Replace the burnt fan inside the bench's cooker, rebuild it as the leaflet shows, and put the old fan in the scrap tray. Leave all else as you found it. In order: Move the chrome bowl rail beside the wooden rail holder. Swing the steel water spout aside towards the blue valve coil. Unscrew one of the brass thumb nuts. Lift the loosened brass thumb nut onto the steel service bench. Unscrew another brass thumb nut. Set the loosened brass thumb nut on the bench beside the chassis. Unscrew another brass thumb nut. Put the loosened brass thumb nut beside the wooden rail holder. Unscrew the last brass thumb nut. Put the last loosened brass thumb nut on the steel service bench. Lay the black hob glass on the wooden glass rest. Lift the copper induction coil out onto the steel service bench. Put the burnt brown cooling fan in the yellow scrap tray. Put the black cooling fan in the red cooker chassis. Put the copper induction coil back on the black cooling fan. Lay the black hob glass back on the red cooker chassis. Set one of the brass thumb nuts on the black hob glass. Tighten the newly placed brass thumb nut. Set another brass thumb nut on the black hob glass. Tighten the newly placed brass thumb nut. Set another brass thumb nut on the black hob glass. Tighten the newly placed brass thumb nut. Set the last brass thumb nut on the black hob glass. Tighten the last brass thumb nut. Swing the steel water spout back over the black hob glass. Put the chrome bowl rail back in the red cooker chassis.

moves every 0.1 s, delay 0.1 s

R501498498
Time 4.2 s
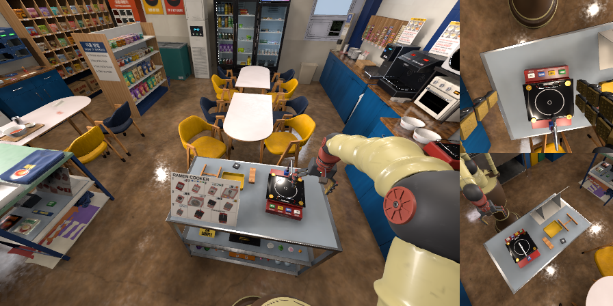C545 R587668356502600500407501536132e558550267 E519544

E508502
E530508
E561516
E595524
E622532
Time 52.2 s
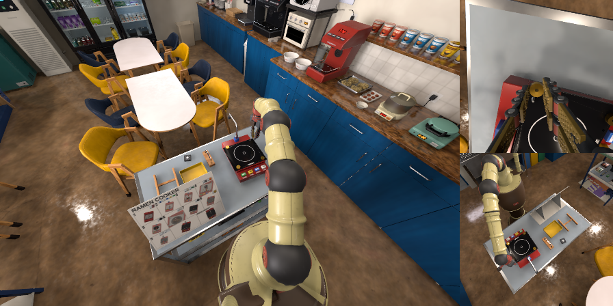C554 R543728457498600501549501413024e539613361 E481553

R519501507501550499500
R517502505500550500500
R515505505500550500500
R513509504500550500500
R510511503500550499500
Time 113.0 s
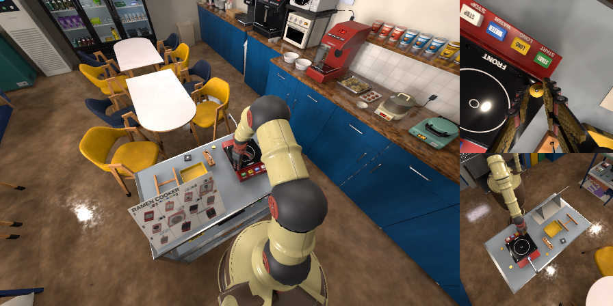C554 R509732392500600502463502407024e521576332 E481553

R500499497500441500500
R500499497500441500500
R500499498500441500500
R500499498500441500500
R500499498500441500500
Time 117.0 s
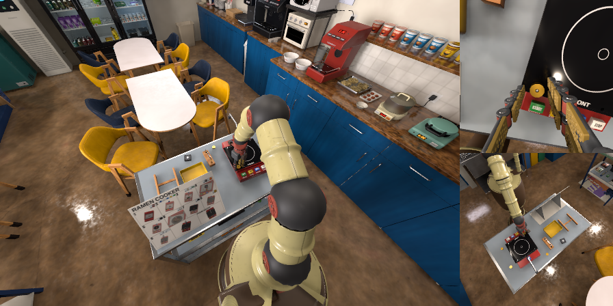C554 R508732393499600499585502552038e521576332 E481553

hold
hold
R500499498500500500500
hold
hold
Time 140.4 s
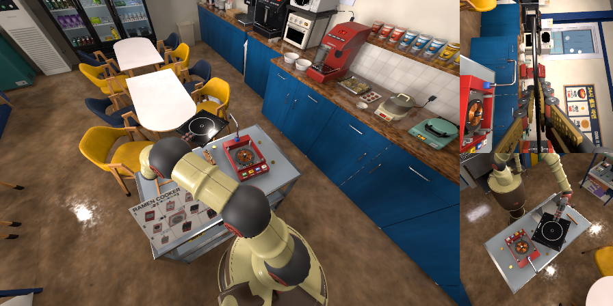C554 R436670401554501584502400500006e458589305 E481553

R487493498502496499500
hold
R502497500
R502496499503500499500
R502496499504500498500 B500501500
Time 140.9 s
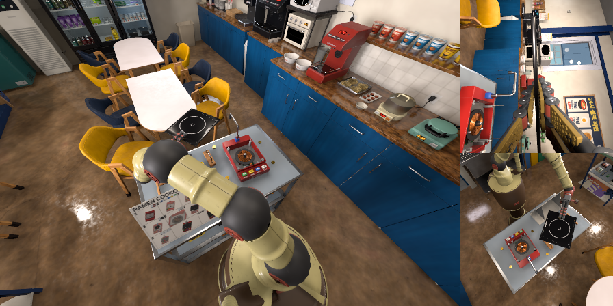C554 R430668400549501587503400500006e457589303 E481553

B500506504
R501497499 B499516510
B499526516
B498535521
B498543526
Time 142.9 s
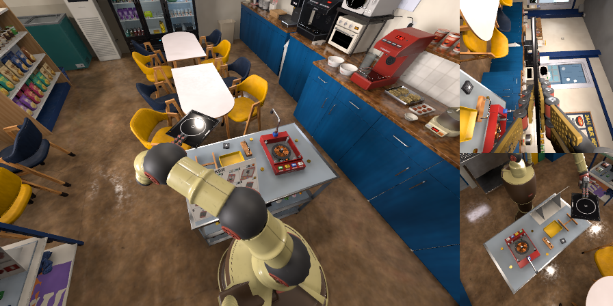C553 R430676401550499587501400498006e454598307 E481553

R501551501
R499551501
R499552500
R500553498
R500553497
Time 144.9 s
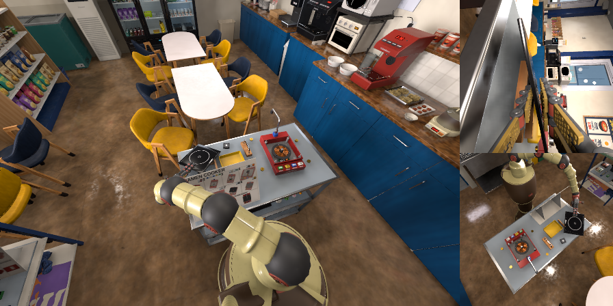C554 R429745401549510587506400507020e445651311 E481553

R501497499503500499539
R502497499503500499500
hold
hold
hold
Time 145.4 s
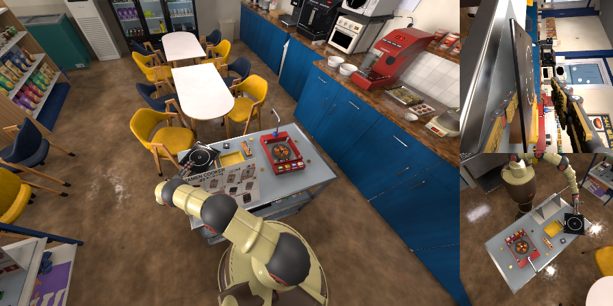C553 R429745401549505587505400503062e445653311 E481553

hold
R498501493
R494501486
R488502476
R483502467
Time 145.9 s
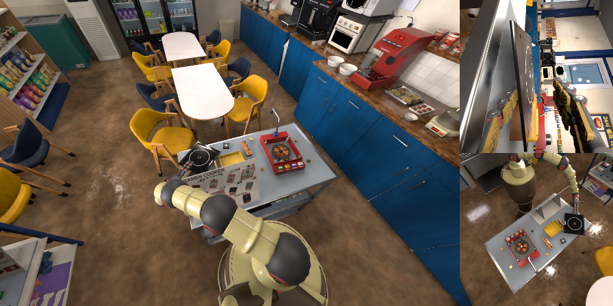C554 R426745398549505587505400503062e442654308 E481553

R483502466
R487502471
R494502482
hold
hold
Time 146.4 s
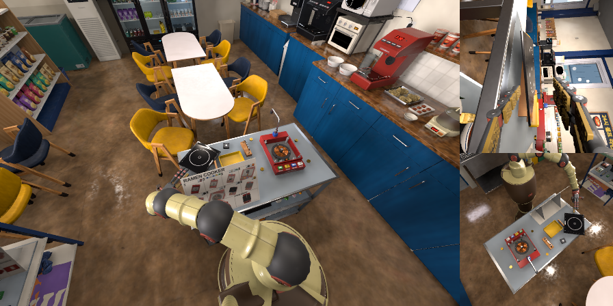C553 R420745386549505587505400503062e439654302 E481553

hold
R502488498500500500500
R502472498500500503482
R500454498502501511500
R501445498503502518500
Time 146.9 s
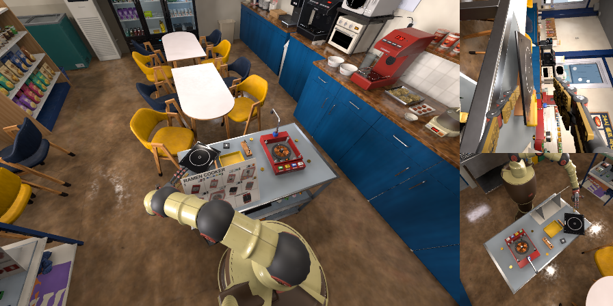C553 R420738386549507587509400503064e440641301 E481553

R502443500503503522500
R504444501504504525500
R507446502504505527500
R512449503504506527500
R519454509504508529500
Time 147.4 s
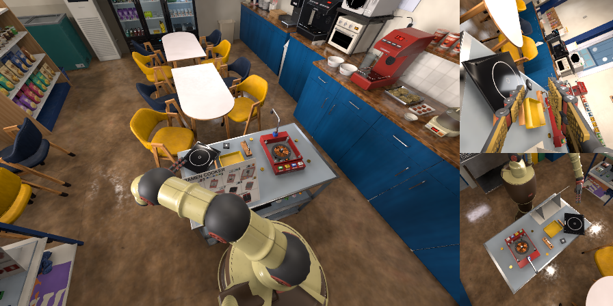C553 R422708386546523585551414495044e448605300 E481553

R527461516504510531500
R536472523503511530500
R544483527503511528500
R546491530503511526500
R545496530503511524500
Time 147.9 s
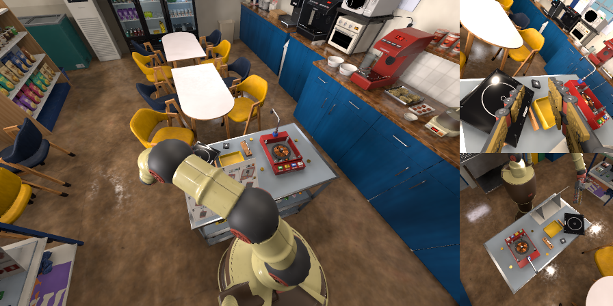C553 R440694398543543580586454478044e467583306 E481553

R545498529502512522500
R545498528502512522500
R545498529502513522500
R546499530502513522500
R546499531502514521500
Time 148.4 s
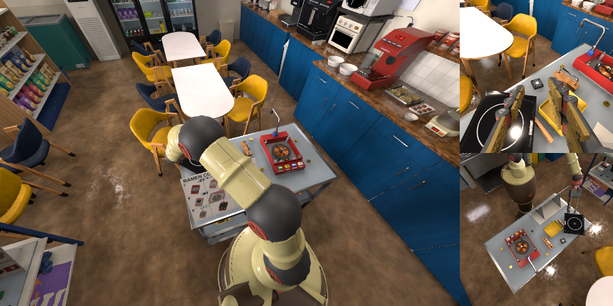C553 R464694414539557572590495456044e485575315 E481553

R547498530501515520500
R548498528501515520500
R550498525501516520500
R552498522500517520500
R553497519500517520500
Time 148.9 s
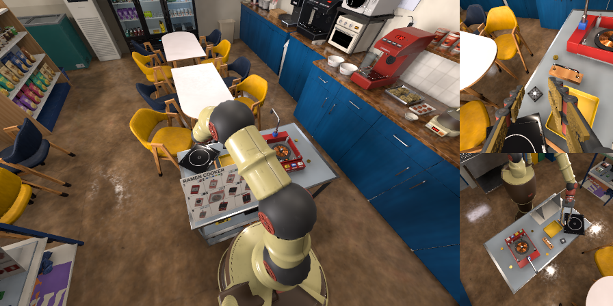C554 R490695430534570562568527432044e502571322 E481553

R554499514500518519500
R554499510500519518500
R555498505499519517500
R557498501499519516500
R558499499499520515500
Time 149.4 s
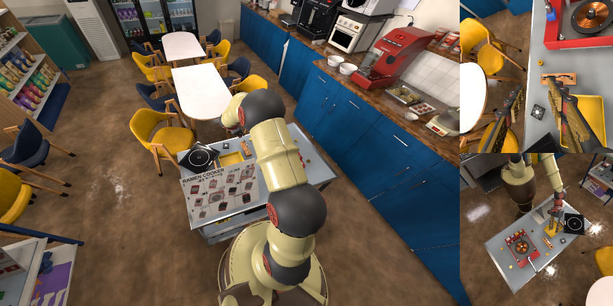C554 R519695436527582551528544415044e520566326 E481553

R557500497498521515500
R556500497497521514500
R554500498497521514500
R554499497497521513500
R554499495497522512500
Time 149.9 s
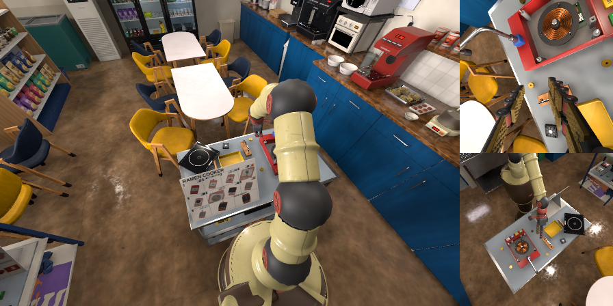C554 R549696435520590538481541411044e536564330 E481553

R555499495496522511500
R556500497496523511500
R555503497495525511500
R551509496494527511500
R542521498494529510500
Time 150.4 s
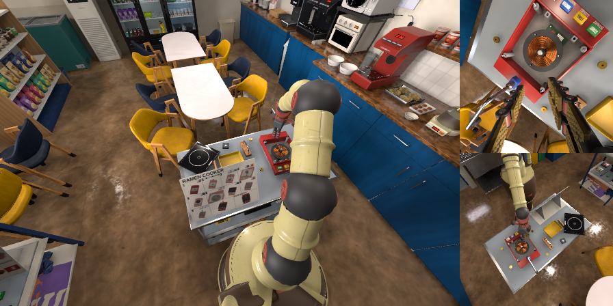C554 R578698433512597522436525427044e553571336 E481553

R531532500493530510500
R517544499492528508500
R506548500493525506500
R500546497495520504500
R500539496496515502500
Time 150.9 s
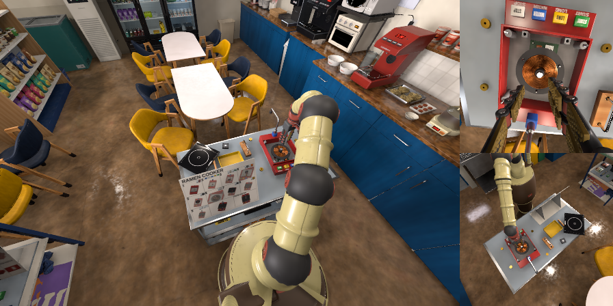C554 R589720433503600504405504468044e562592349 E481553

R500529496498509501500
R500520497500504501500
R500509498
hold
hold
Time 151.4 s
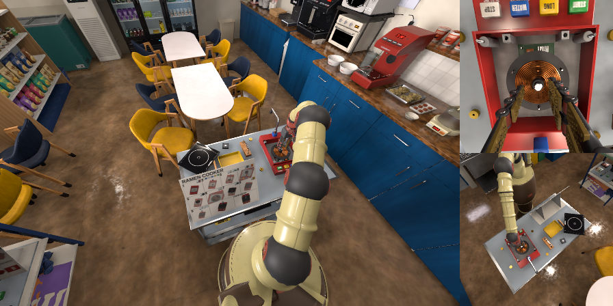C554 R589733432501600501402501479044e564600352 E481553

hold
hold
R498498498
R497498498
hold
hold
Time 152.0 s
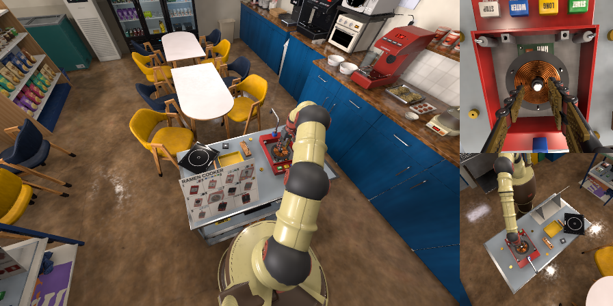C554 R589733432501600501402501479044e564599352 E481553

hold
R499506499
R498513499500500500470
R498517498
R499515498
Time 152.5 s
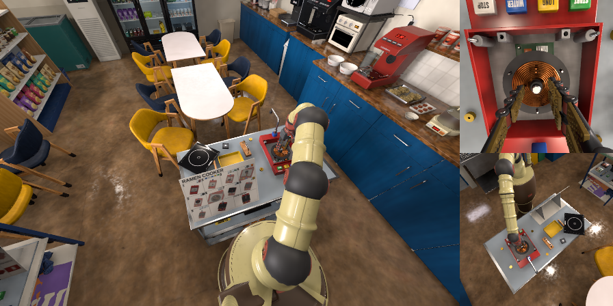C554 R588738432501600501402501479044e564603353 E481553

R499508498
hold
hold
hold
hold
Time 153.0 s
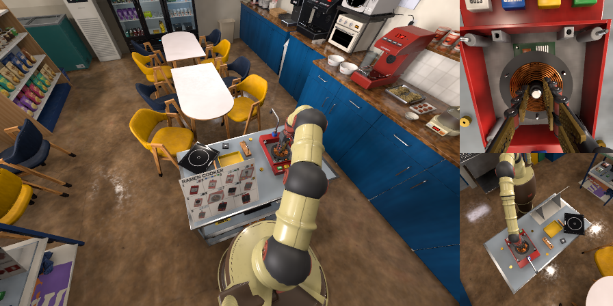C554 R588740432501600501402501479025e564604354 E481553

hold
R499489499
R499478499
R499468500
R501463499
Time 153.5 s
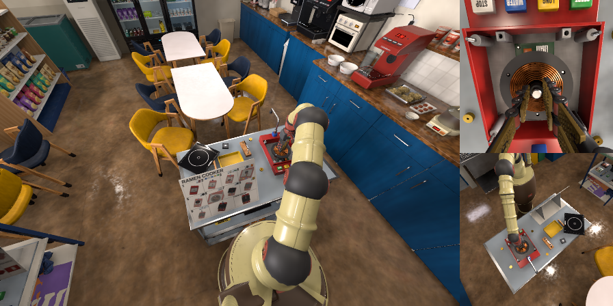C554 R588733432501600501402501479024e563599351 E481553

R508464495
R518469490
R531479481
R541486474
R545492471
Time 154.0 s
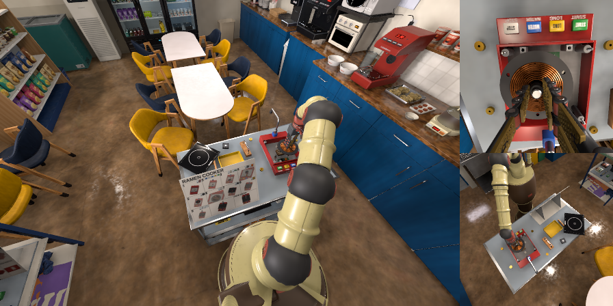C554 R601720425501600501402501479024e570590345 E481553

R545495471
R544497472
R543497473
R543497473
R543496473
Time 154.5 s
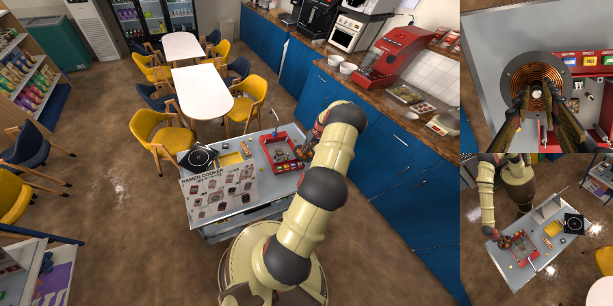C554 R625720411501600501402501479024e582588338 E481553

R544498473
R544502474
R541510476
R537518479
R525530485
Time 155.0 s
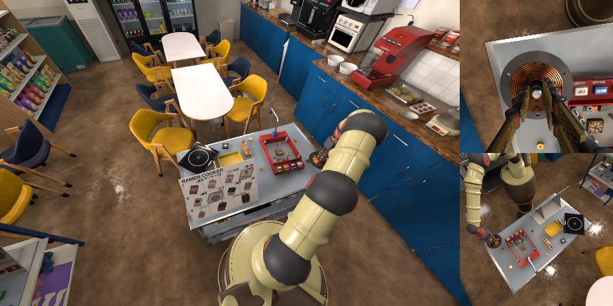C554 R648725398500600501402501479024e595594333 E481553

R512540492
R502542495
R498536497
R497528498
R496520498
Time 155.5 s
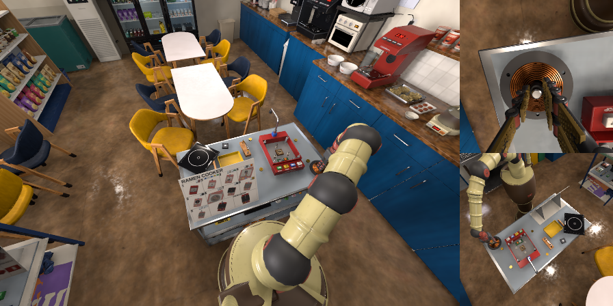C554 R651746396501600501402501479024e599608335 E481553

R497511498
R498505498500500500520
hold
R498501498
hold
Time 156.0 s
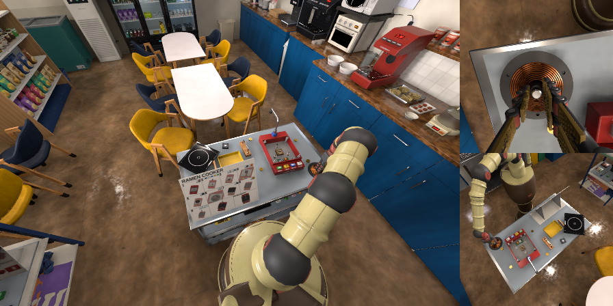C554 R651749396501600501402501479024e600610336 E481553

hold
hold
hold
R499498498
hold
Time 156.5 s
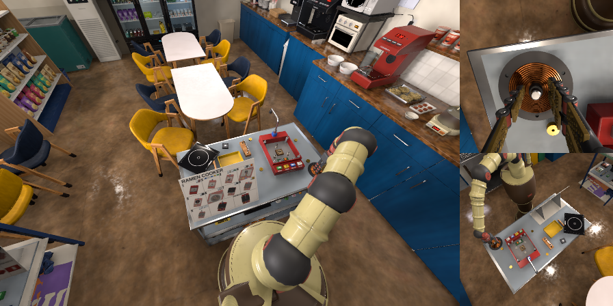C554 R651750396501600501402501479044e600611336 E481553

hold
hold
R500486500
R500473500500500499518
R500460500
R496456499
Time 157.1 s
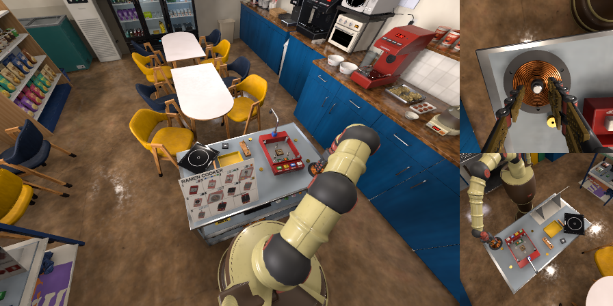C554 R651741396502600501402502479044e598604334 E481553

R488459506
R477469513
R466481521
R459489526
R456494526500500501500
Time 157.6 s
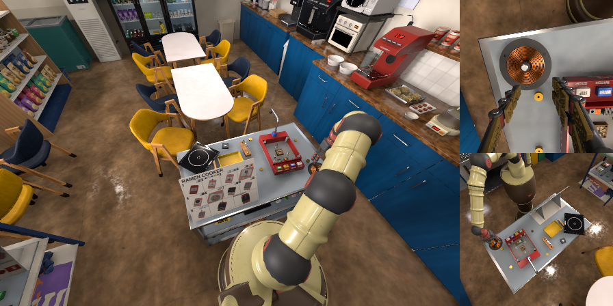C554 R637727405502600501402502479062e589594337 E481553

R456495526
R455496525
R453496525
R453497525
R453499526
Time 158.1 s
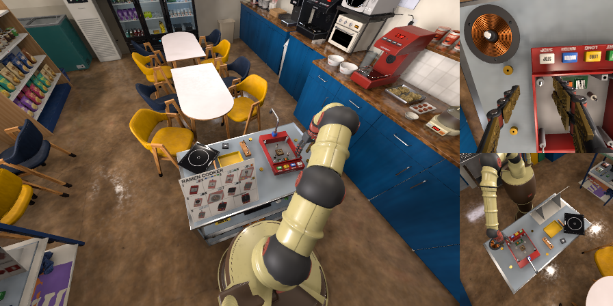C554 R613726420502600500402502479062e576593344 E481553

R453501525
R453501524
R458503521
R465508517
R479515510
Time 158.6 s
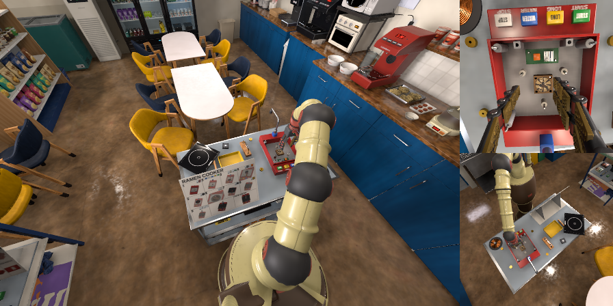C554 R590729432502600500402502479062e564598351 E481553

R492521503
R499522499
R500518498
R500508499
R499501499
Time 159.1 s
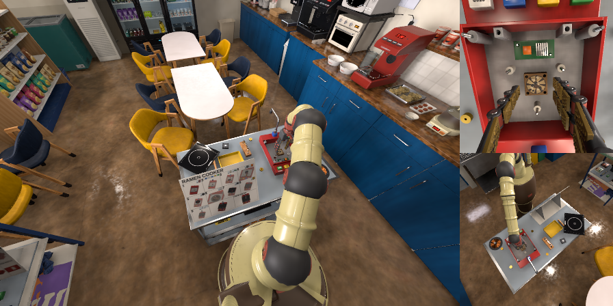C554 R588739433501600500402501479062e564605354 E481553

hold
hold
R500507500
R500517501500500500476
R500521500
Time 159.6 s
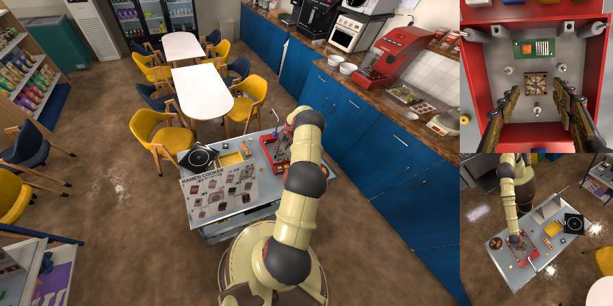C554 R588743434501600500402501479062e564609356 E481553

R500517501
R500508500
hold
hold
R500497498
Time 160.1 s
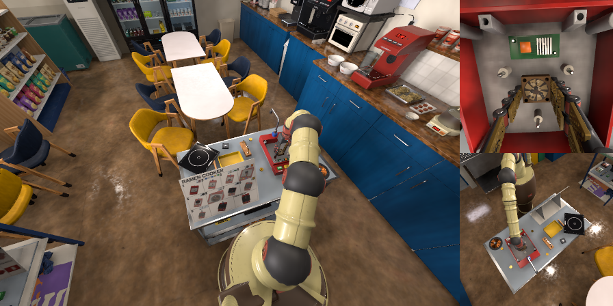C554 R588748434501600501402501479050e565612356 E481553

hold
hold
R500487499
R500475499
R501466500
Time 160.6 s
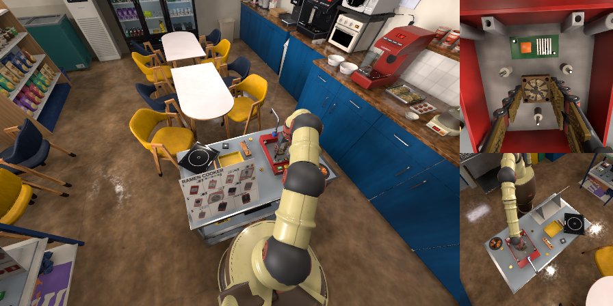C554 R588744434501600501402501479049e564609355 E481553

R500466499
R495471498
R487477496500499500500
R472484493
R458489489499499500500
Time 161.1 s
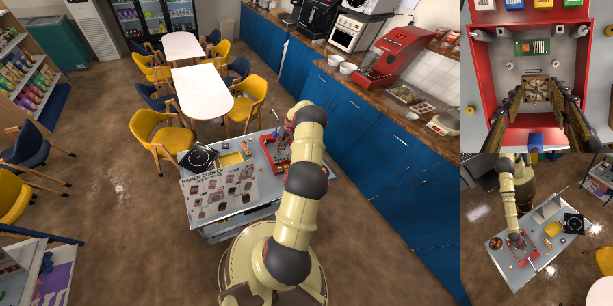C554 R582731433501600501402501478049e560598352 E481553

R449493487499498500500
R447495488
R447498488500499500500
R447499487
R447498486500499501500
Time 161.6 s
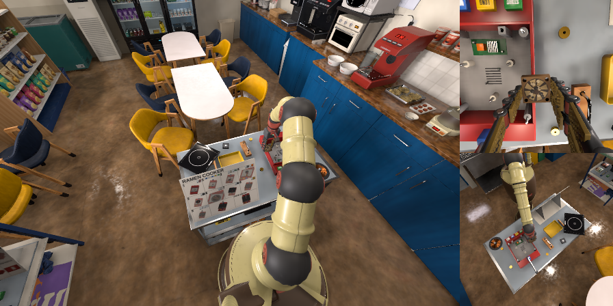C554 R555729427502600501403502476049e545589349 E481553

R447497484500498501500
R449497484
R450497485500499501500
R450499485499498501500
R449499486
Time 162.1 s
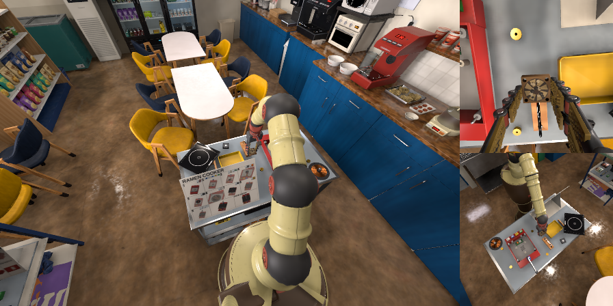C554 R527729420502600501404502473049e531585346 E481553

R449498486500499500500
R450499486500499500500
R453501488500498501500
R459507490
R473517494500499501500
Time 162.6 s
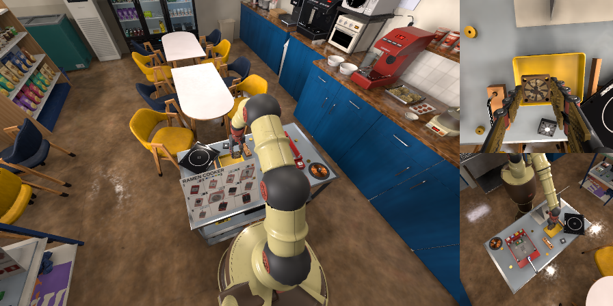C554 R502731414502600501404502471049e517584344 E481553

R488525497500499501500
R499529499
R503529499
R503526499
R502521498
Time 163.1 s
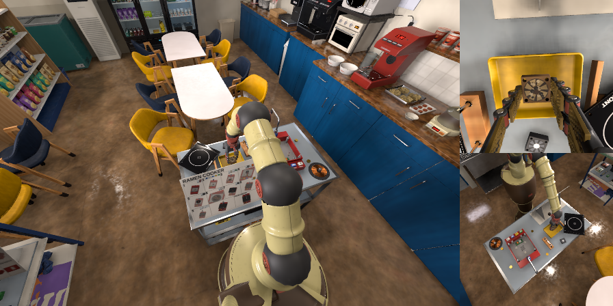C554 R498746413501600500405501470049e514595349 E481553

R501513498
R500506499501500500515
R500501500500500500513
R500499500500500500500
hold
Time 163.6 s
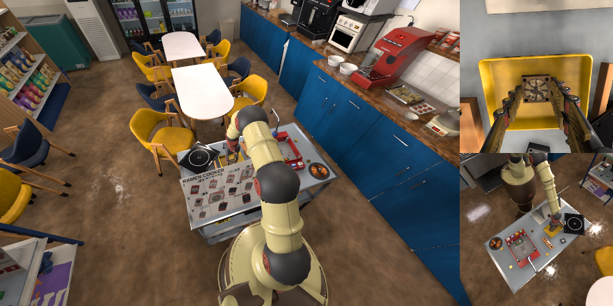C554 R498751413501600501405501470049e514598350 E481553

hold
hold
hold
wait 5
R502499499
hold
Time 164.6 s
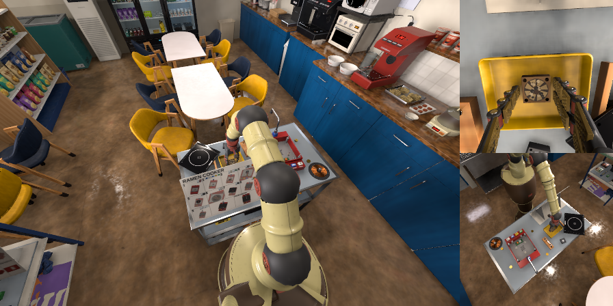C554 R499751413501600501405502470062e514598350 E481553

hold
hold
R501487499
R501475500
R500470504500501500500
R499475507500502500500
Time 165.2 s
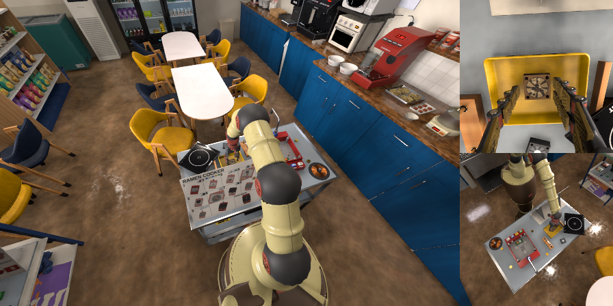C554 R499744413501600501405502470062e514593348 E481553

R495483521500505500500
R490490535500508500500
R487495544499511500500
R487496546500512500500
R487495546501511500500
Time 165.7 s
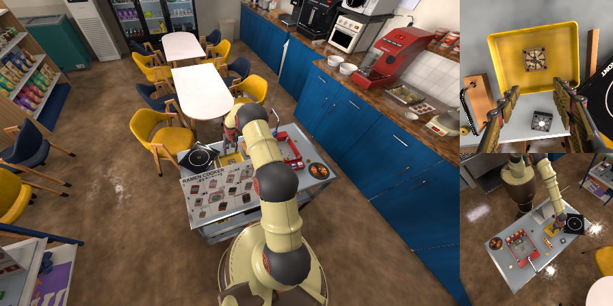C554 R494738430502600500401502484062e512602354 E481553

R488493544501511500500
R489496539501510500500
R491502532501508501500
R494509520501505501500
R498513509
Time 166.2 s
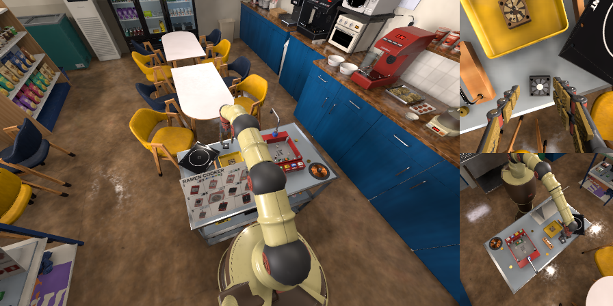C554 R488738451502600499400502502062e510621361 E481553

R500508502502501500500
hold
R500497498
hold
hold
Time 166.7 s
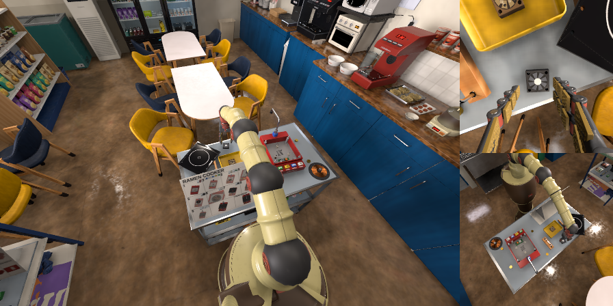C554 R487741453502600501400502503062e510623362 E481553

hold
R499508497
R498517495500500500476
R499522494
R500517498
